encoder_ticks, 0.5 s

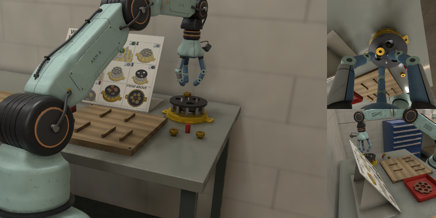R joints 36 39 47 7 85 133, 507 -360 129, 0 0 -100, -98 -19 0, 37, tips 0 -26 147, 23 13 147, -22 14 147. Torso joints 154. Base. Camera -703 -244 409, 95 -3 -31, -1 -100 6
2461,2490,2579,2123,3017,3556,37,0,-26,147,23,13,147,-22,14,147,154,0,0,2048

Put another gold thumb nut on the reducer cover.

2493,2333,2889,2132,2872,2914,37,0,-26,147,23,14,147,-23,14,147,154,0,0,2048
